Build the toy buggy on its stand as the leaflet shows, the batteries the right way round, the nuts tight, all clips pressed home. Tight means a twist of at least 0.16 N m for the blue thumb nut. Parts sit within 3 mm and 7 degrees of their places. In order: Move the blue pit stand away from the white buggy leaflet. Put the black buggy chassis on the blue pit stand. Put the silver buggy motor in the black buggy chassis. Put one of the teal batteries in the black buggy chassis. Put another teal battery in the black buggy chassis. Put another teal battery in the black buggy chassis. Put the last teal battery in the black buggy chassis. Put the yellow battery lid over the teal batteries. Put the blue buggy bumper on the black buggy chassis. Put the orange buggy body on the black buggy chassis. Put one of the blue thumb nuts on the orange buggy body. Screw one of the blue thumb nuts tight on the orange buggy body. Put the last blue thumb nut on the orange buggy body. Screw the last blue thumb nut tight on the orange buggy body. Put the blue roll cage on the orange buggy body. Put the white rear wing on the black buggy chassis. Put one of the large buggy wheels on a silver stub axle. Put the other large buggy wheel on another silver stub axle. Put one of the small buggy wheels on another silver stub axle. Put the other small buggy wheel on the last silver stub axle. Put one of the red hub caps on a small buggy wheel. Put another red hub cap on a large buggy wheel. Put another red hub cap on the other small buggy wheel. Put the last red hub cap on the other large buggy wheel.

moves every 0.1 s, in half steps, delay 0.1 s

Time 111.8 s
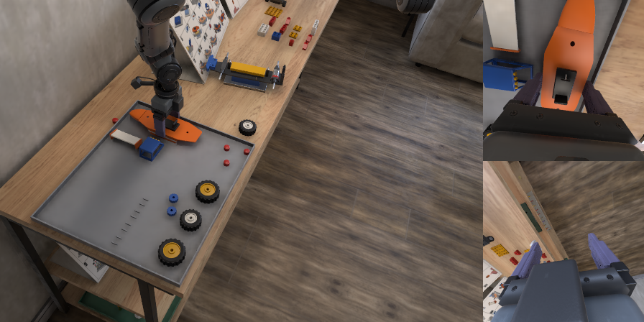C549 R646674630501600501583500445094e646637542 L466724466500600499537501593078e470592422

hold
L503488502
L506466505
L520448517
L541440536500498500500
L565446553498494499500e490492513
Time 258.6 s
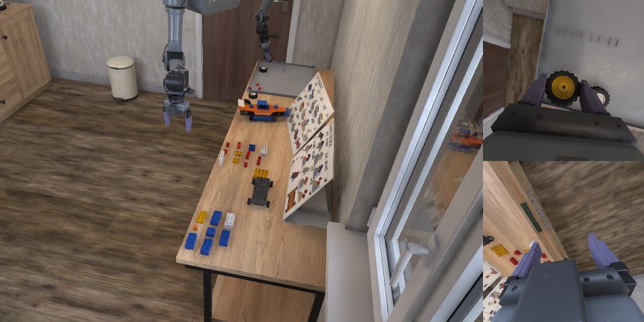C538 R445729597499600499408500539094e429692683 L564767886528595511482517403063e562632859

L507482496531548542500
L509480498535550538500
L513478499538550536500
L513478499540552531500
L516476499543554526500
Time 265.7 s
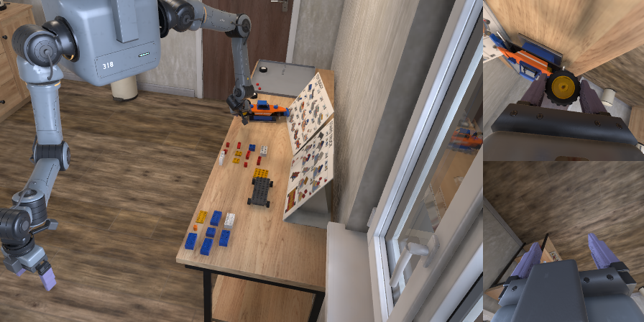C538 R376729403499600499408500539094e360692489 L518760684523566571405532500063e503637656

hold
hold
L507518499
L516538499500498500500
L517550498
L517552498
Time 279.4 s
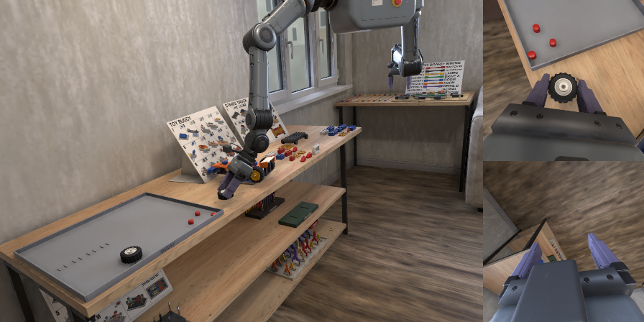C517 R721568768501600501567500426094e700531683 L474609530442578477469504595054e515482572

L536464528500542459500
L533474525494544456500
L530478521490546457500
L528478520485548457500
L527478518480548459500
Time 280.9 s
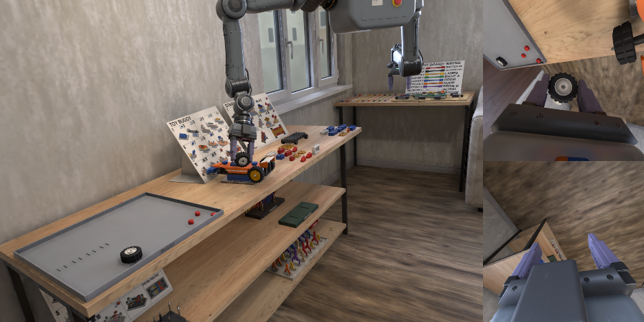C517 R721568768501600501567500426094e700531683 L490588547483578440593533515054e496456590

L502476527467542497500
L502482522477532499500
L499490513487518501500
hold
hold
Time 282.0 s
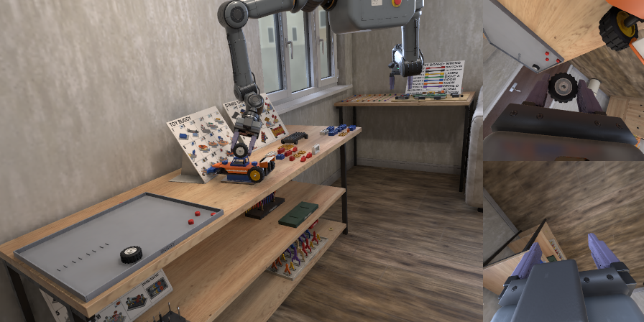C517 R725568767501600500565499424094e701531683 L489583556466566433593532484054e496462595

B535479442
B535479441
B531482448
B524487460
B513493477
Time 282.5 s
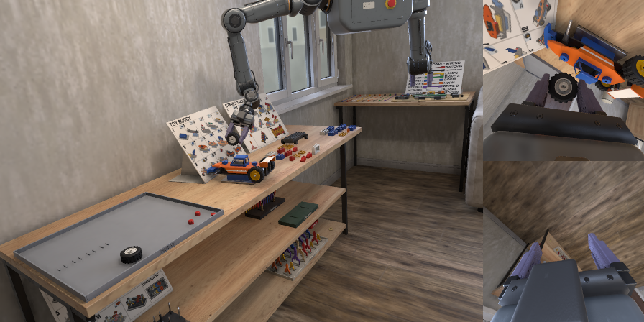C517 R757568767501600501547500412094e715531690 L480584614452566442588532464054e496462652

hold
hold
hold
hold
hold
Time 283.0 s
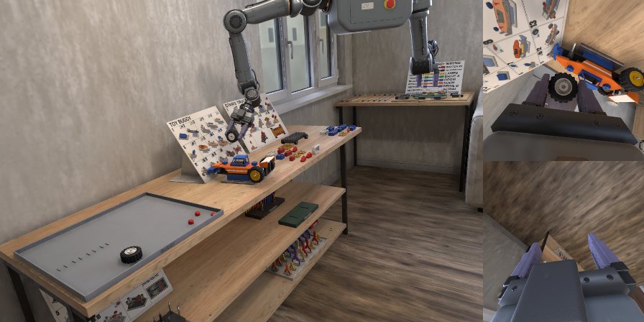C517 R760568765501600500545500411094e716531690 L479584619451566444587532461054e496462654

hold
hold
hold
L500526500
L501552498
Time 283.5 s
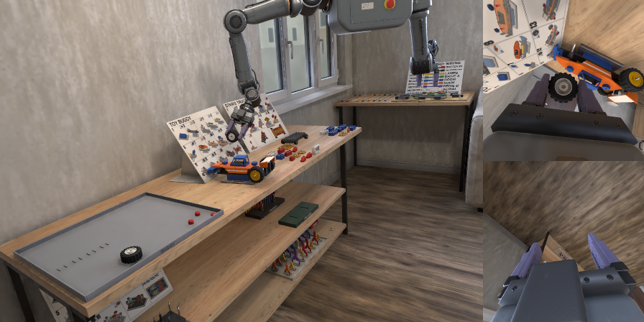C517 R760568766501600500545500411094e716531690 L479584620451566444587532461054e497464654

L503570499
L501574503
L499554508
L496530514502502501500
L496512509
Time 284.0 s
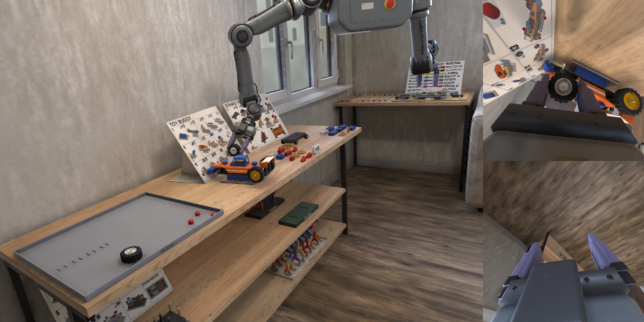C517 R760568766501600500545500411094e716531690 L480600620451566443587532461054e501477651

hold
L500500500
hold
hold
L495516502
L490534504
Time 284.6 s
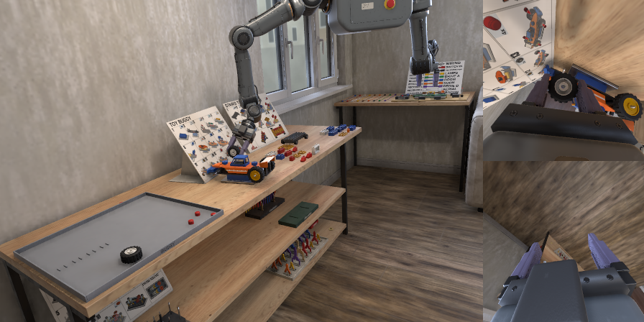C517 R760568766501600500545500411094e716531690 L479602621450566444586532461054e501479651

L487546505
L486548503
L487534499
L492518499
L496506498
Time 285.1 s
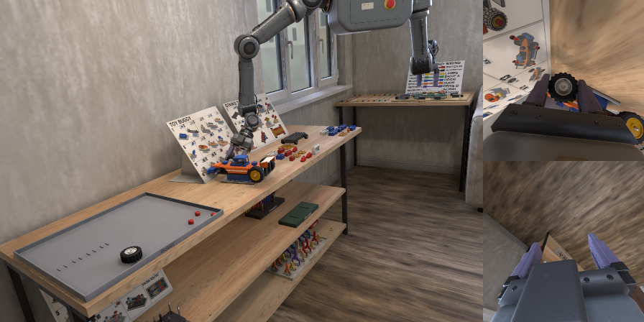C517 R760568766501600500545500411094e716531690 L475614622450566444586532461054e506489651

hold
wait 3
L498500499
L497500497
L498500495498500499500
L498500495
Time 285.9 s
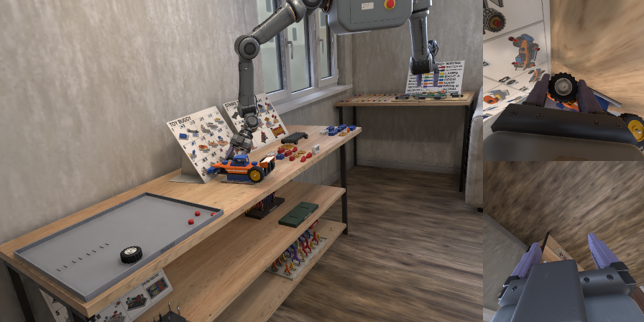C517 R760568766501600500545500411094e716531690 L475614622450566444586532461054e506489651

L500500496
L498498495
L498498495
L498498495
L498500495
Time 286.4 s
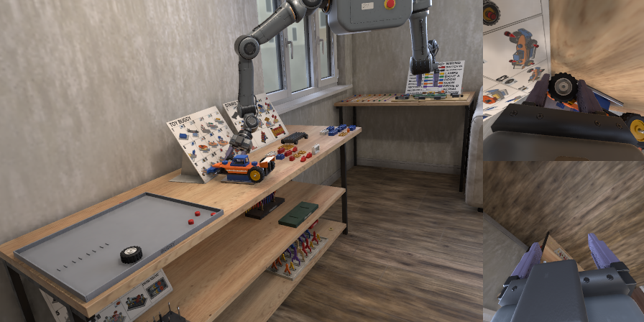C517 R760568766501600500545500411094e716531690 L474614620450566444586531461054e506489651

L499500493
L497500492
L495500491
L496500490
L496498490
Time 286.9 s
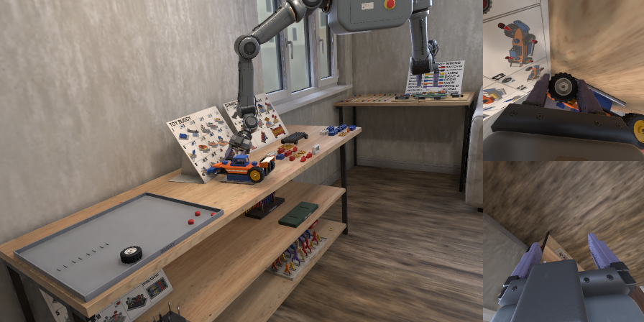C517 R760568766501600500545500411094e716531690 L473614618450566444586531461054e506489650

L496498490
L496500490
L494500489
L496500490
L498498490
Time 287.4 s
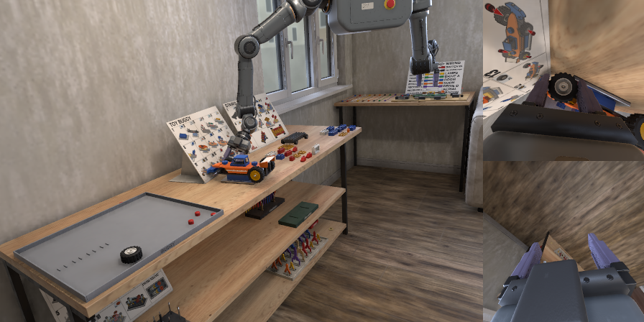C517 R760568766501600500545500411094e716531690 L472614615450566444586531461054e506489649

L496498490
L496498490
hold
L499498497
hold
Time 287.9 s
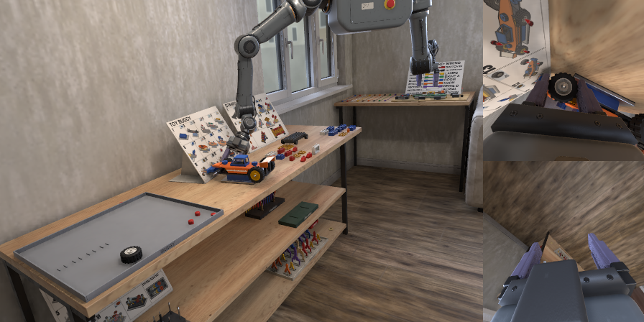C517 R760568766501600500545500411094e716531690 L471613613450566444586531461054e506489649

hold
hold
L500500500500500500516
hold
hold
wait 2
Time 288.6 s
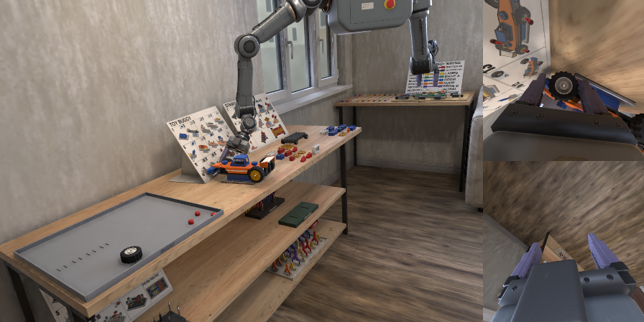C517 R760568766501600500545500411094e716531690 L471613613450566444586531461070e506488649

L507490509
L520472526500498500500
L531454541507490499500
L538440550517476496500
L539446551528462494500
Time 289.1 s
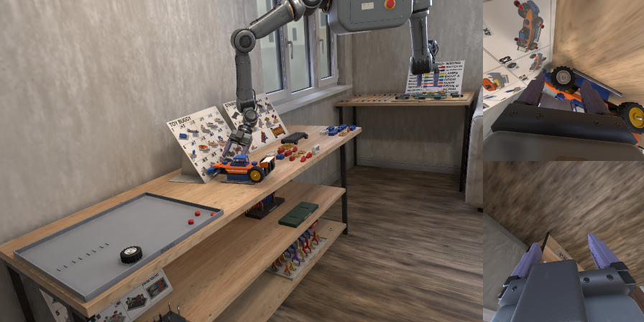C517 R760568766501600500545500411094e716531690 L478604621456571444590533471070e501477651

L539466547537450494500
L536482543544444494500
L533490542546442498500
L527490539547442502500
L523490538547442507500
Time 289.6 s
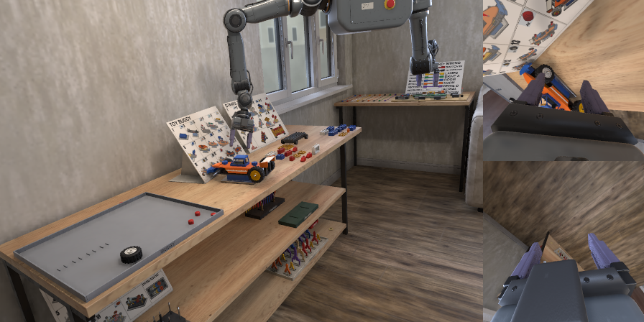C517 R760568766501600500545500411094e716531690 L487598633482591463590530532070e495457655

L521492539547444513500
L520492536545444517500
L518492536545446521500
L511490535541448526500
L512490533537448531500
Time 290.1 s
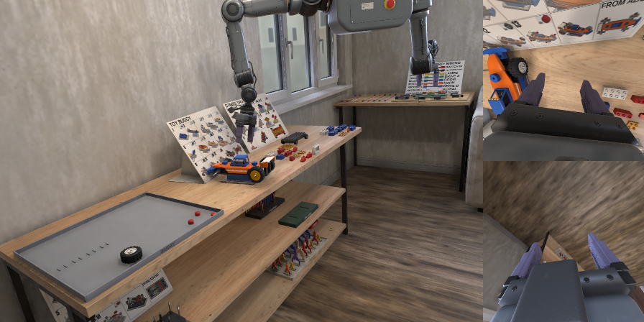C517 R760568766501600500545500411094e716531690 L492595642477597493554519582070e495451656

L511490535533450535500
L510488532528452537500
L510486532525454539500
L513486531520458541500
L517488531514460540500
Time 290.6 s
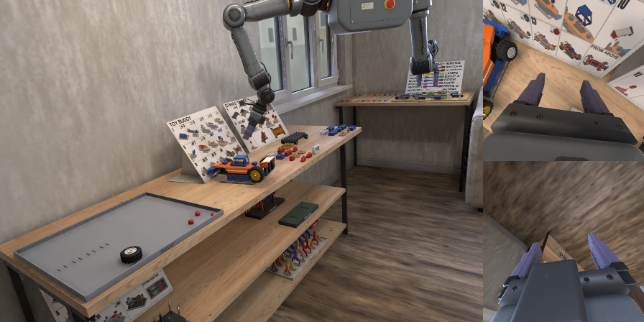C517 R760568766501600500545500411094e716531690 L495591650448585500511507599070e496458653

L516490528508466534500
L510492522503478523500
L502494512501488513500
hold
L500500500
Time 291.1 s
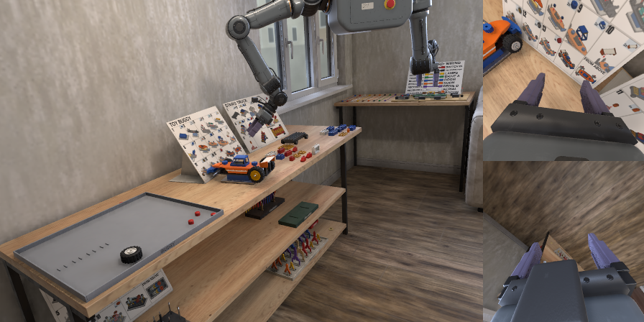C517 R760568766501600500545500411094e716531690 L498589655431571491487501599070e499469649

hold
hold
B499502501
B497506505
B495512510
B493519514
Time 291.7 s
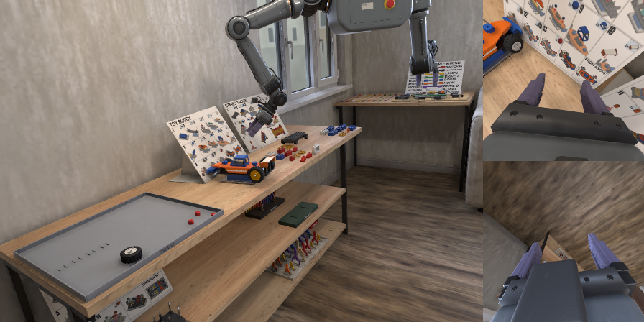C517 R758568766501600500545500411094e715531690 L497589654431571490487501599070e498469647

B491525518
B488530522
B486535526
L499500497 B484541531
B482545534
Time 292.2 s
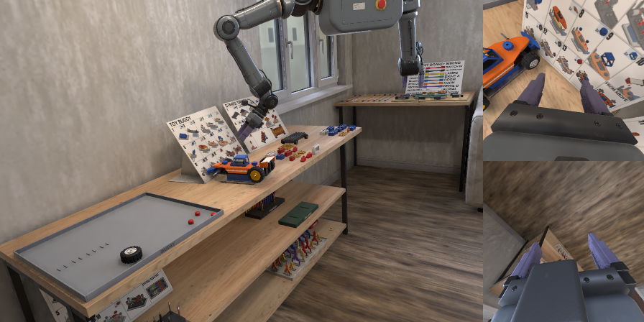C517 R736568767501600500552500415094e699531688 L485589635432571485479501598070e485469628

B480549537
B478553540
B477556542
B475559544
B474561546
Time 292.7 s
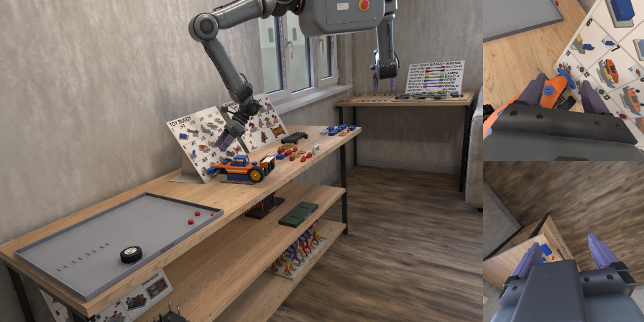C517 R688568763501600500565500424094e661531677 L461589592435571474463501593070e462469580

B474563548
B473564549
B472565549
B473564549
B473564549
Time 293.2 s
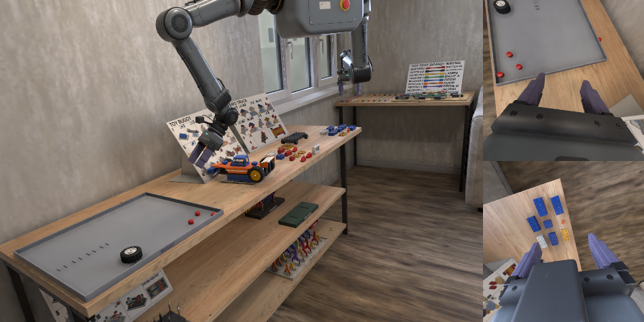C517 R635568749501600501579499438094e624531660 L445589538441571462447501585070e447469527

B473563548
B474562547
B475559545
B476557543
B478554541
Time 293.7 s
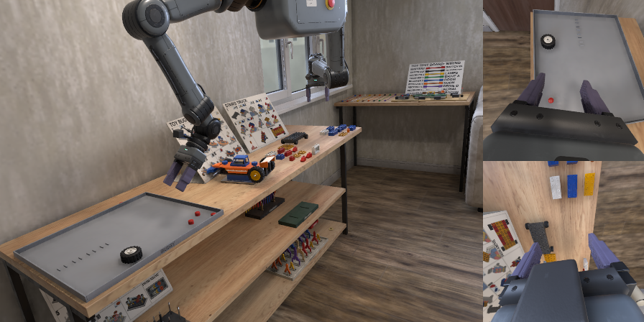C517 R587568727501600501589499454094e593531637 L439589484449571452432501573070e444469474

B480550538
B482546535
B483542531
B485537528
B487531524
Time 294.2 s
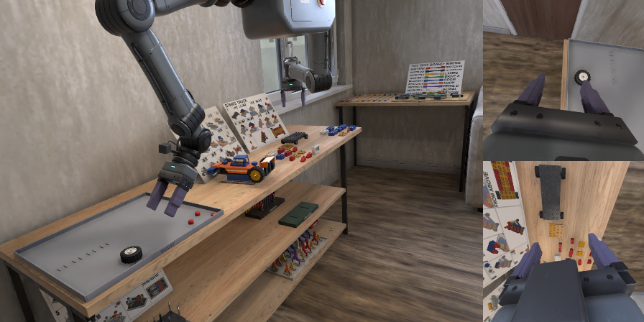C517 R556568706501600501594499465094e577531621 L440589447456571446423501564070e446469442

B490526520
B493520515
B495514510
B497509506
hold
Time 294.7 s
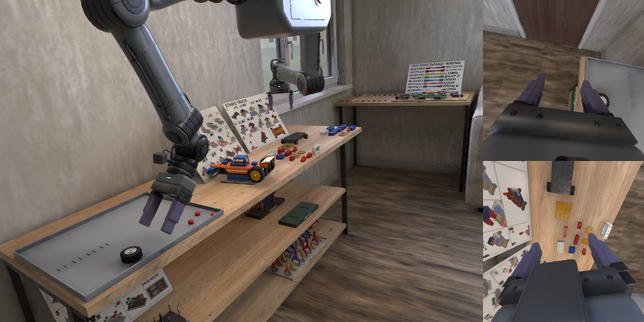C517 R541568693501600501596500472094e567531609 L443589426460571443419501558070e449469422

hold
hold
hold
hold
L500528500
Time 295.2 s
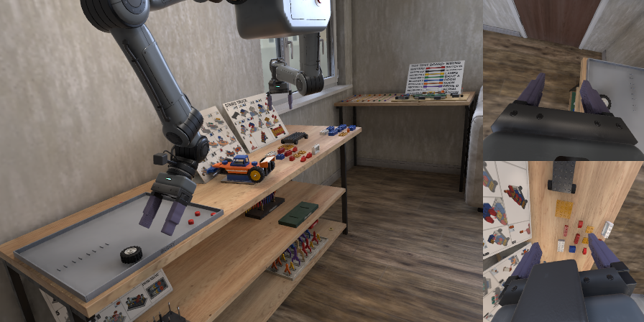C517 R540568692501600501596500472094e566531609 L444589425460571443419501558070e449469421

L499560502
L500580506
L491584511
L470560526
L446526542
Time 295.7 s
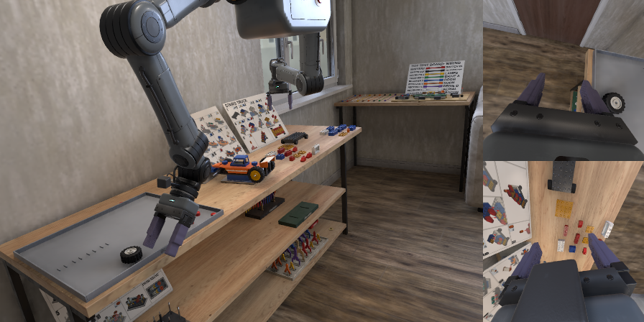C517 R540568692501600501596500472094e566531609 L443605426460571443419501558070e455484423

L420500558
L407486568
L413488568
L426496558
L448500541
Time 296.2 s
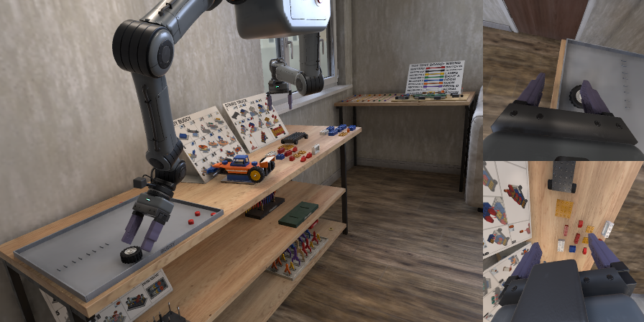C517 R540568692501600501596500472094e566531608 L422607442460571443419501558070e457492427

L468500526499500502500
L485500511
L497500503500500500500
hold
hold
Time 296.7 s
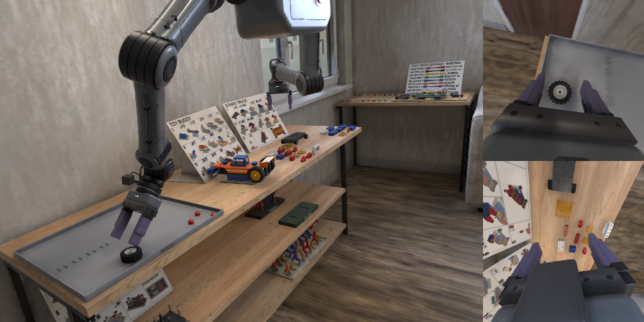C517 R540568692501600501596500472094e566531608 L413607448460571442419501558070e457496430

hold
L502518501
L506538502
L505540504
L502536501
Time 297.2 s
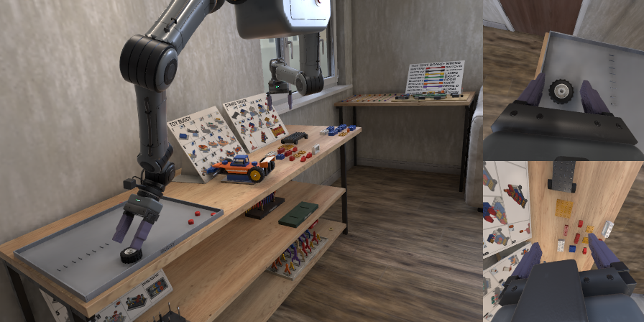C517 R540568692501600501596500472094e566531609 L414611448460571442419501558070e456498432

L498530499
L499522502
L499512502
hold
hold
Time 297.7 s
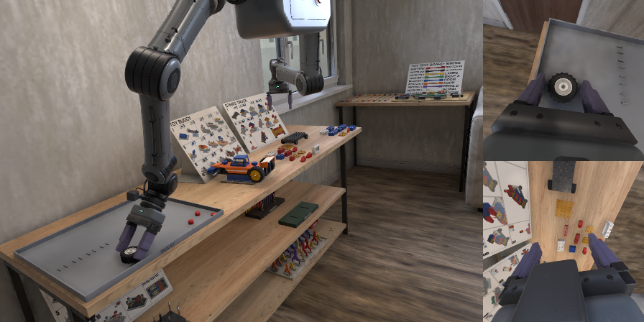C517 R540568692501600501596500472094e566531609 L414618449460571442419501558070e456503437

hold
L500500500500500500473
hold
hold
hold
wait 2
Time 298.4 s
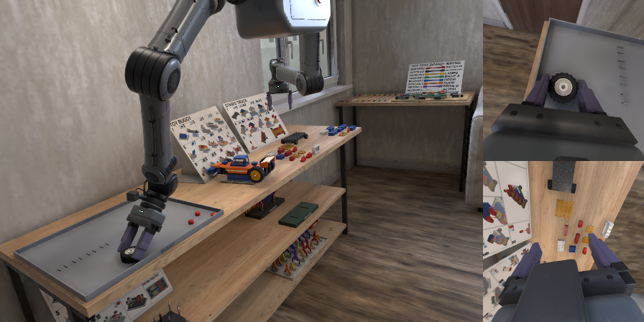C517 R540568692501600501596500472094e566531609 L414618449460571442419501558054e456503437

L502496501
L502478505
L505458515503500499500
L517452542508502497500
L528458574514504493500
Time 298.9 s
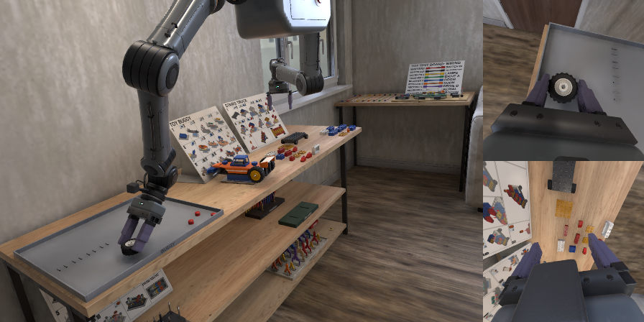C517 R540568692501600501596500472094e566531609 L415612452460572444419501558054e456500434

L536468601524504490500
L542478617531506487500
L546484623537508483500
L546486623544510482500
L546488623550508479500e566530502
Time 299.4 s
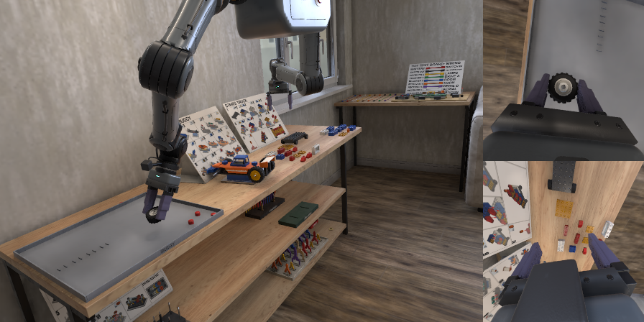C517 R540568692501600501596500472094e566531609 L427605482468589469422493562054e465502431

L546488625552508478500e568536513
L547490628552506478500
L546490629554504479500
L546490629555504477500
L547492628556502475500
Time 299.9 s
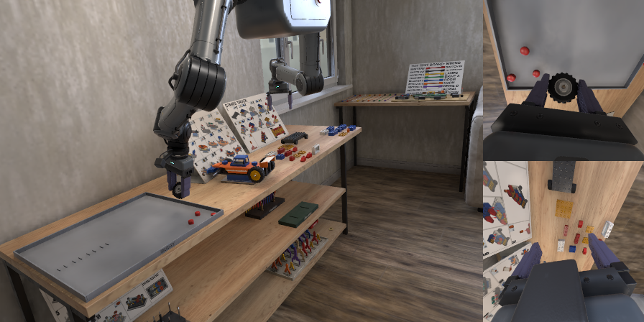C517 R540568692501600501596500472094e566531608 L441602522489597524423477559054e481513436

L548494628553498477500
L550496629550498478500
L551500627545498480500
L548500624540498482500e527542565
L541500610532496485500
